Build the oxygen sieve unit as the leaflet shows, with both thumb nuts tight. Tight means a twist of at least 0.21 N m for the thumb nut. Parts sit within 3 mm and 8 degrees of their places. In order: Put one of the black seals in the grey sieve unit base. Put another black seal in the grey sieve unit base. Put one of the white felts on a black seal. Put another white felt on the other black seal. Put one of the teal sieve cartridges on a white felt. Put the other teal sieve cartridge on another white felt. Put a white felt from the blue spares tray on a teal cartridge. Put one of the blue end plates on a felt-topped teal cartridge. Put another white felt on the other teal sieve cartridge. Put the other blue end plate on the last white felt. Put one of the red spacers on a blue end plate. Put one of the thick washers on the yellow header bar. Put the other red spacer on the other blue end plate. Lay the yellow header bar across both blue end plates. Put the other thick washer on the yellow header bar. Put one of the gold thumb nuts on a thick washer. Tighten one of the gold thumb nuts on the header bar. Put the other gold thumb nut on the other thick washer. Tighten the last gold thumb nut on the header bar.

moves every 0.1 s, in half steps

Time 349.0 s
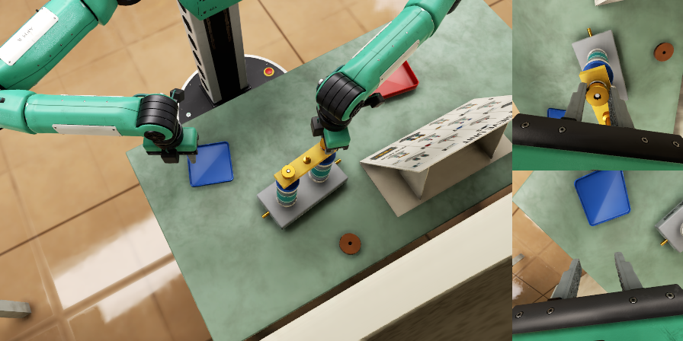C569 R441729345500600501600500498047e349676358 L529726351500600500512500401031e590675421

L501500502500538500500
L501500502500558500500
L501502502500574500500
L501502502500586500500
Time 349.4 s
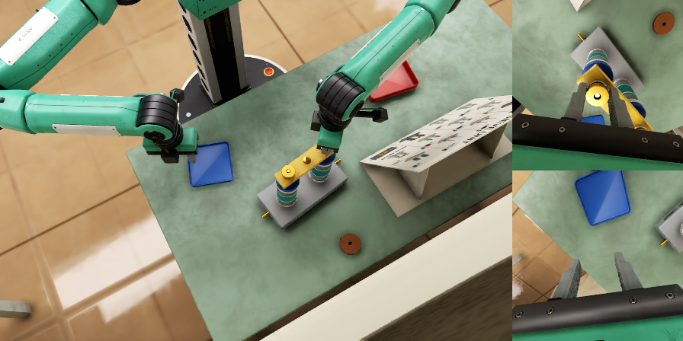C569 R441729345500600501600500498047e349676358 L529726351500600500475500403031e590675421

L501502502500592500500
L498500501500594500500
L498502501500594500500
L498502501500596500500
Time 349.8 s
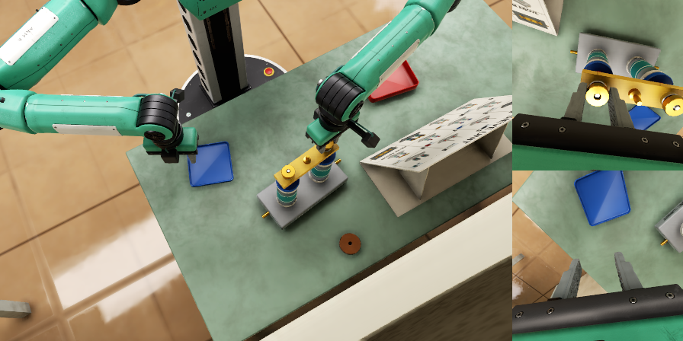C569 R441729345500600501600500498047e349676358 L528726350500600500415500448031e589674421

L499502503500596500500
L499500503500590500500
L499500503500582500500
L499502503500566500500
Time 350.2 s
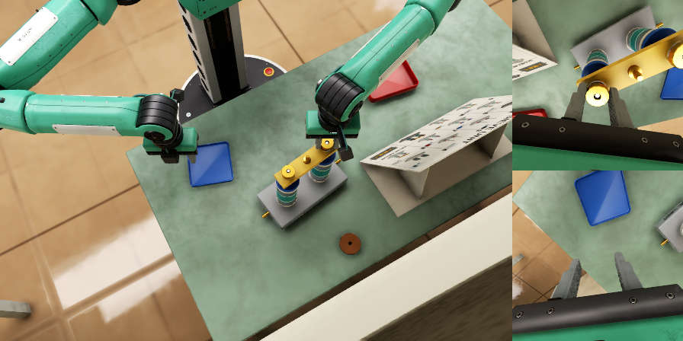C569 R441730345500600501600500498047e349676358 L528726350500600500400500502031e589673421

L499502503500550500500
L499502503500530500500
hold
hold
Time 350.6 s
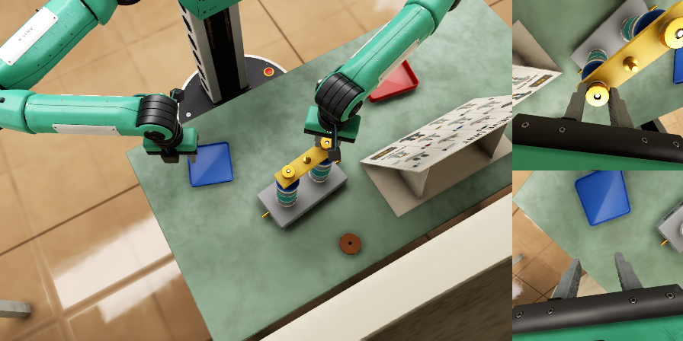C569 R441729345500600501600500498047e349676358 L528726350500600500404500527031e589673421

L501498502500500500500
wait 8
L501498502500500500515
L501498502500500500511
hold
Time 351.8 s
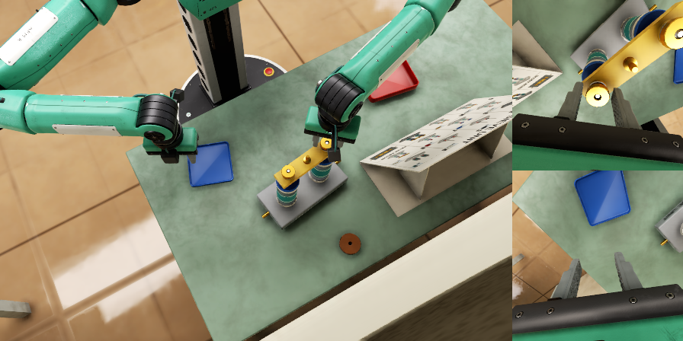C569 R441730345500600501600500498047e349676358 L528726350500600500404500527042e589673420

L501498504
hold
L500498507
L500500507500492500500
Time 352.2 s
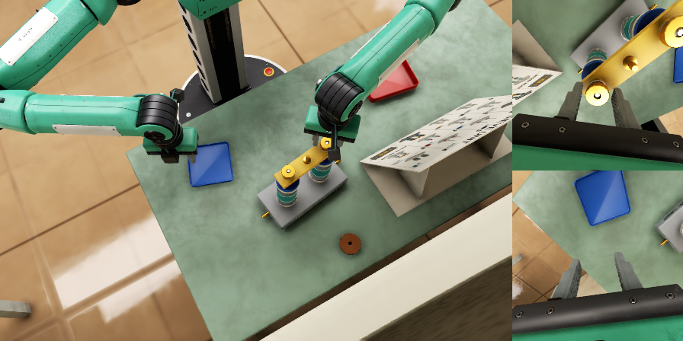C569 R441729345500600501600500498047e349676358 L528726351500600500404500526042e589673421

L502500506500474500500
L502500503500452500500
L501498502500428500500
L501498502500408500500
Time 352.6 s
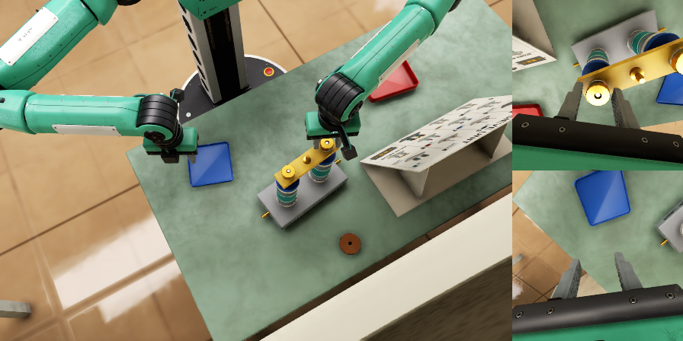C569 R441729345500600501600500498047e349676358 L528727351500600501400500494042e589673421

L499498503498396501500
L499498503498388501500
L501498504500386500500
L501498504500386500500
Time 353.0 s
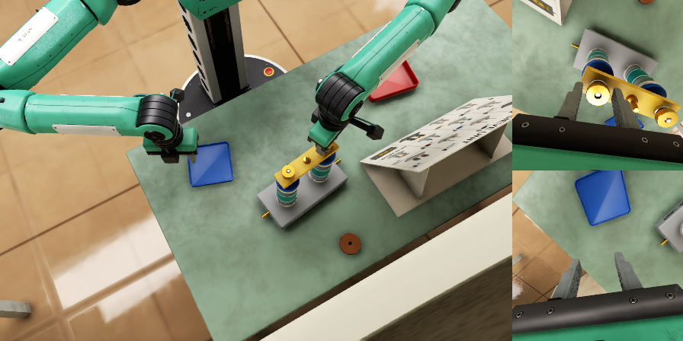C569 R441729345500600501600500498047e349676358 L528727351500600500443500418042e590674421

L499498503500386500500
L499498503500386500500
L501498502500386500500
L501498502500392500500
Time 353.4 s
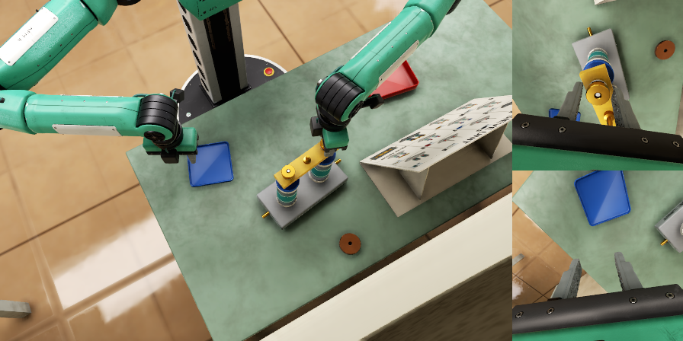C569 R441730345500600501600500498047e349676358 L528727351500600501522501402042e589675421

L501498502500410500500
L499498503499436498500
L499498503499468498500
hold
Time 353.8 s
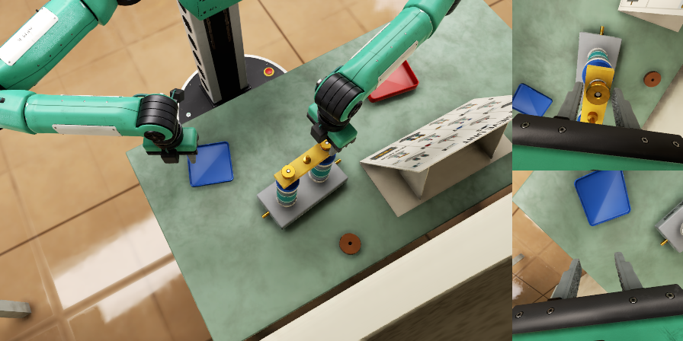C569 R441730345500600501600500498047e349676358 L528727351500600500557500418042e589676421

hold
L502498503498500501494
hold
L502498503500500500494
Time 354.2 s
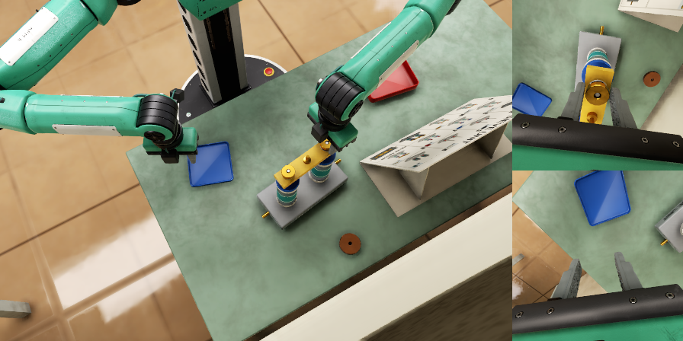C569 R441729345500600501600500498047e349676358 L528727351500600500557500418032e589676421

L499498503
L499498503500500500494
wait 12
L501498502
hold
hold
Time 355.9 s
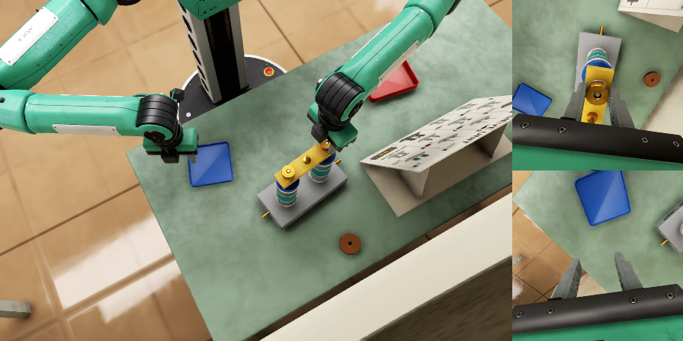C569 R441729345500600501600500498047e349676358 L528727351500600500557500418031e589676421

L501498502500506500500
L501498502500518500500
L501498504500526500500
L501498504500530500500
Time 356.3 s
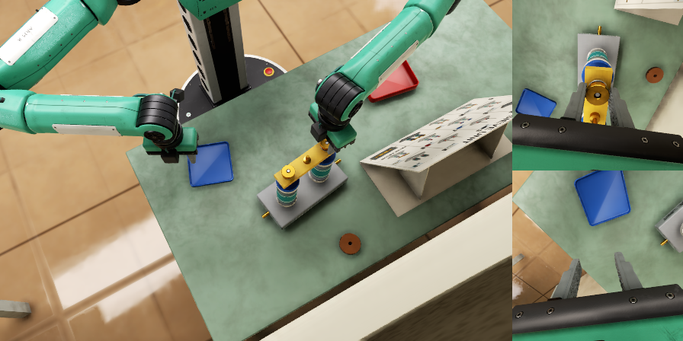C569 R441729345500600501600500498047e349676358 L528727351500600500550500414031e589676421

L501498504500532500500
L501498504500532500500
L501498504500532500500
L502498503500532500500
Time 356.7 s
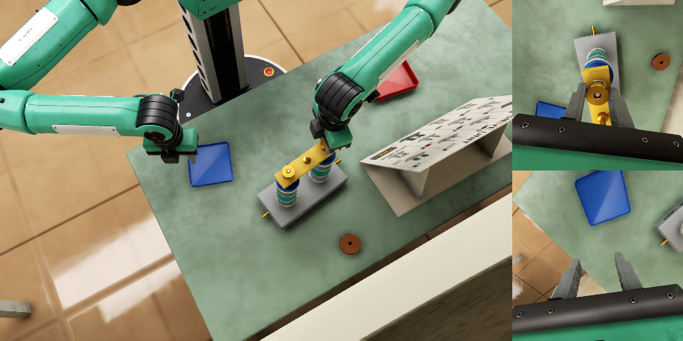C569 R441730345500600501600500498047e349676358 L528727351500600500526500404031e589675421

L501498502500532500500
L501498502500532500500
L501498502500532500500
L502498503500532500500
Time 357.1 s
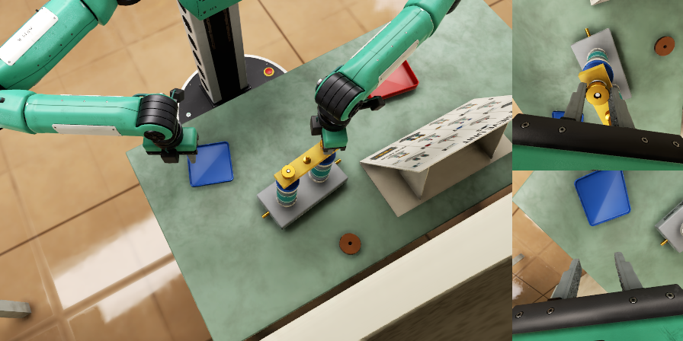C569 R441729345500600501600500498047e349676358 L528727351500600500506500400031e589675421

L502498503500532500500
L502498503500530500500
L499498503500530500500
L499498503500532500500
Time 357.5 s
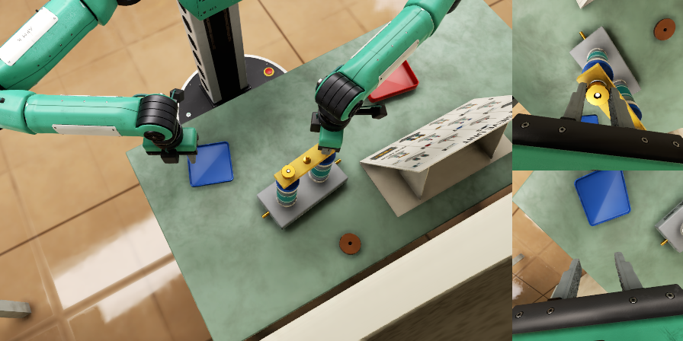C569 R441730345500600501600500498047e349676358 L528727351500600500480500402031e590675421

L499498503500532500500
L499498503500532500500
L499498503500526500500
L499498503500514500500
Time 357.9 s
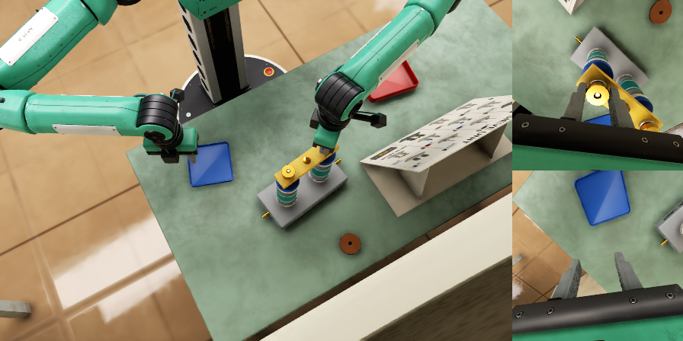C569 R441729345500600501600500498047e349676358 L528727351500600500459500409031e589675421

hold
hold
L499498503500510500500
L499498503500534500500
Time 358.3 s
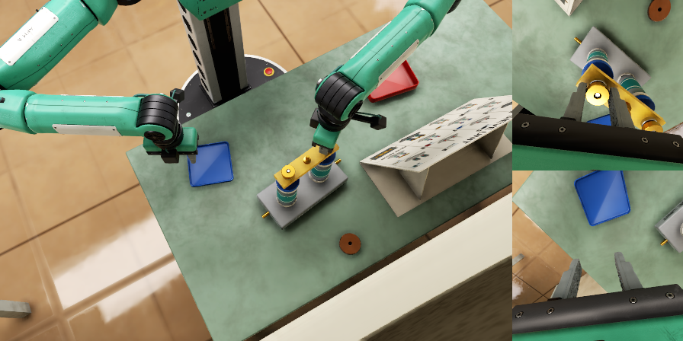C569 R441729345500600501600500498047e349676358 L528727351500600500455500411031e589674421

L499498503500554500500
L501498504501562502500
L501498504501564502500
L501498504500564500500
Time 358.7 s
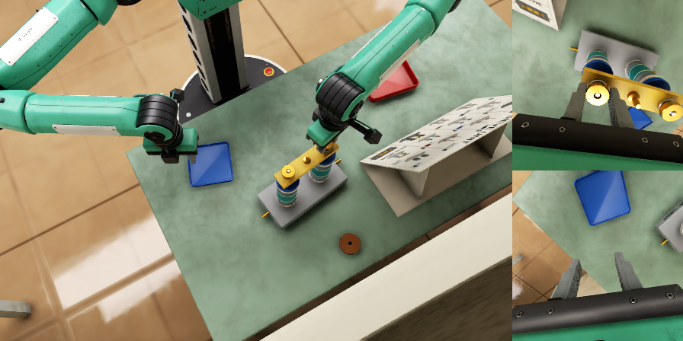C569 R441730345500600501600500498047e349676358 L528727351500600500422500437031e590674421

L501498502500564500500
L501498502500562500500
L499498503500562500500
L499498503500564500500
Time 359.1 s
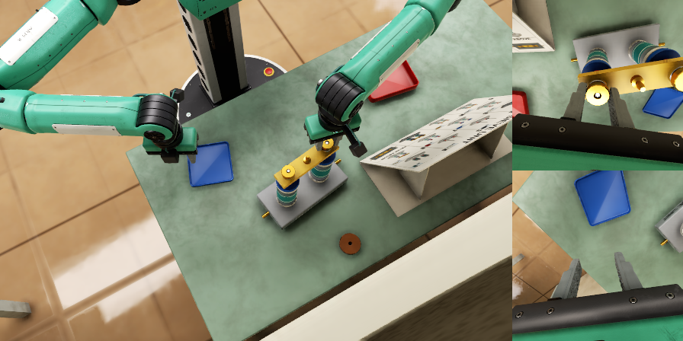C569 R441729345500600501600500498047e349676358 L528727351500600501402500478031e589674421

L499498503500564500500
L501498502500562500500
L501498502500554500500
L501498502498530501500
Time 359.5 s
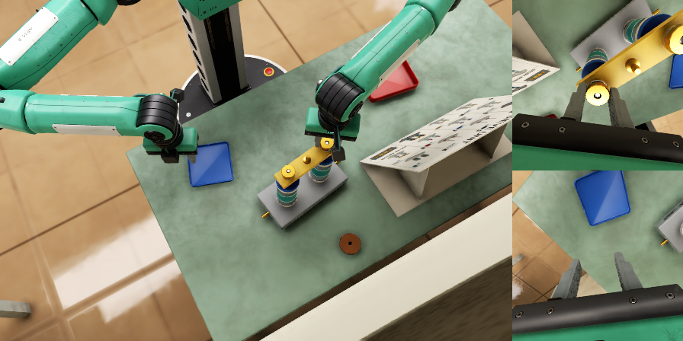C569 R441729345500600501600500498047e349676358 L528727351500600501403500522031e589673421

hold
hold
L501498502500500500517
hold
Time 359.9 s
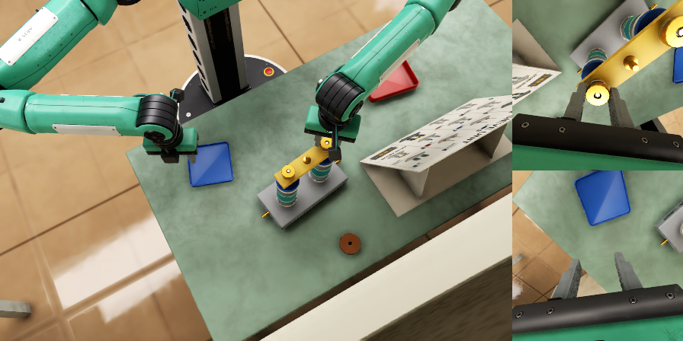C569 R441729345500600501600500498047e349676358 L528727351500600500404500526032e590673421

hold
L501498504
hold
hold
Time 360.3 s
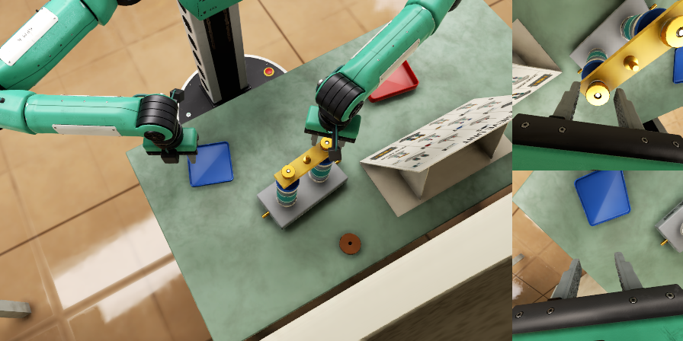C569 R441729345500600501600500498047e349676358 L528727351500600500404500526048e590673421

hold
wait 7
L499498503500490500500
L499498503500466500500
L499498503500446500500
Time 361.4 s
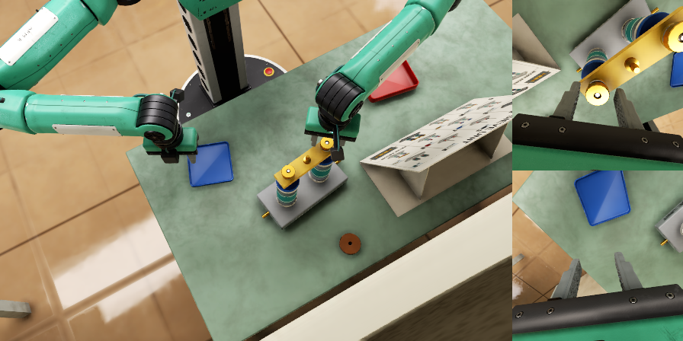C569 R441730345500600501600500498047e349676358 L528727351500600501402500521048e590673421

L501498502500438500500
L502498503500438500500
L501498504500436500500
L501498504500436500500
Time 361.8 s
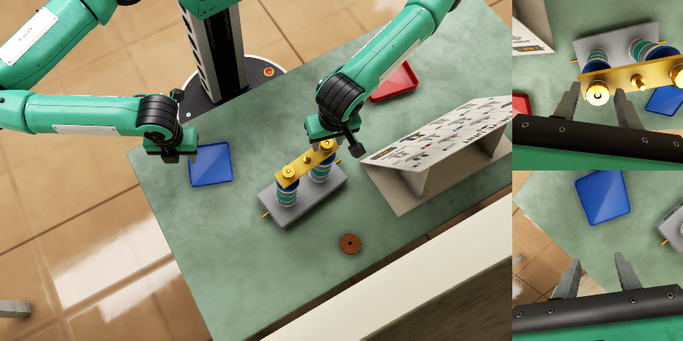C569 R441730345500600501600500498047e349676358 L528727351500600501403500476048e590674421

L499500503499438498500
L501500502499438498500
L499498503498436501500
L501498504498436501500
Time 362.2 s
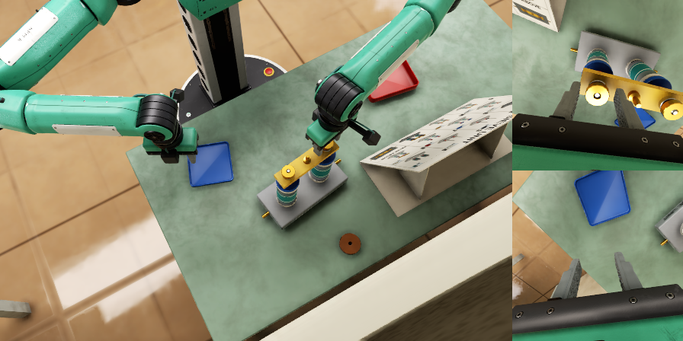C569 R441730345500600501600500498047e349676358 L528727351500600500428500431048e589674421

L501498504500438500500
L502498503500438500500
L501498502500436500500
L501498502500436500500
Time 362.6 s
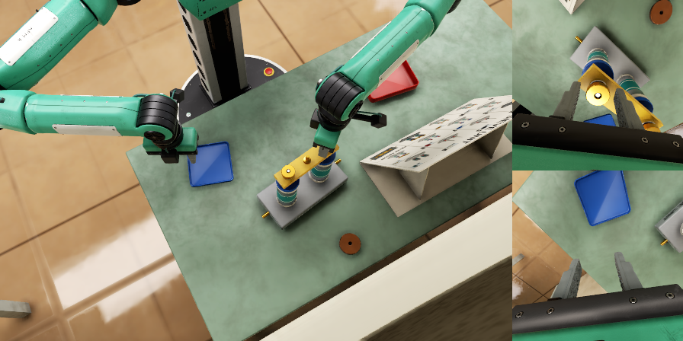C569 R441730345500600501600500498047e349676358 L528727351500600500467500406048e590675421

L499498503500438500500
L501498504500438500500
L501498504500436500500
L501498502497436499500
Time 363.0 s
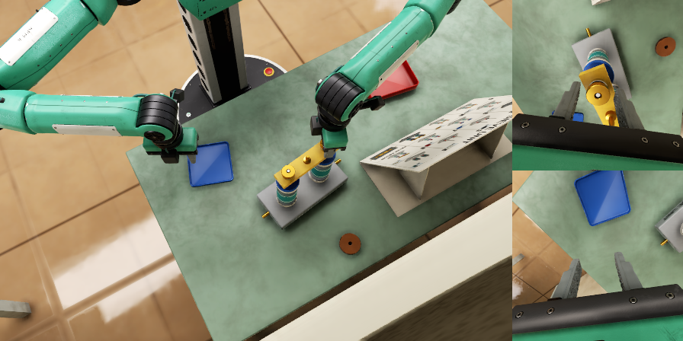C569 R441730345500600501600500498047e349676358 L528727351500600501507501400048e589675421

L501498502497438499500
L501498502500438500500
L501498502500438500500
L499498503500436500500
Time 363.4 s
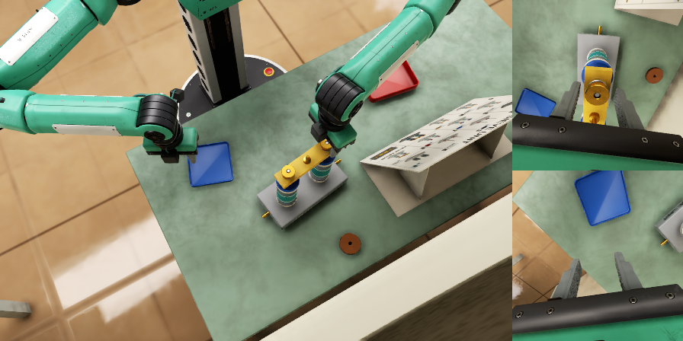C569 R441729345500600501600500498047e349676358 L528727351500600500551500414048e589676421

L501498504500436500500
L501498504500438500500
L501498504500438500500
L499498503500436500500
